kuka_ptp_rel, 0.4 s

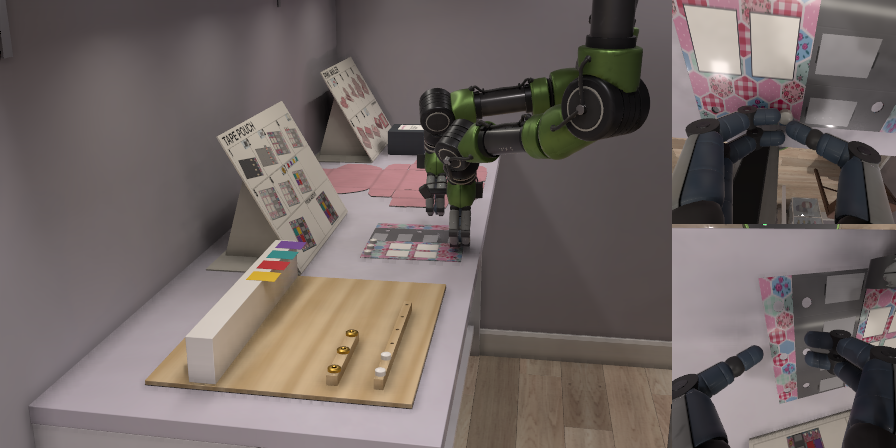R joints -17 2 80 -28 -85 -83, 456 -129 29, -5 21 -98, -22 95 21, 40, tips 0 -29 130, 12 28 130, -12 28 131. L joints -31 -7 84 36 -53 118, 368 -14 7, 0 0 -100, 21 -98 0, 2, tips 0 10 129, 12 -12 131, -12 -5 129. Torso joints 777. Base. Camera -81 1583 562, 40 -87 -29, -91 -41 -3

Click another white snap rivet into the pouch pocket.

R: PTP_REL {A1 -0.01, A2 -0.06, A3 0.07, A4 -0.01, A5 0.00, A6 0.02}
R: GRIP(40.0)
L: PTP_REL {A1 -0.10, A2 -0.44, A3 2.06, A4 -0.73, A5 -1.24, A6 1.25}
L: GRIP(20.1)
L: SET_thumb({thumb_x 0.0, thumb_y 8.4, thumb_z -0.5})
L: SET_index({index_x 0.0, index_y -7.6, index_z -0.4})
L: SET_middle({middle_x 0.0, middle_y -10.6, middle_z 1.0})
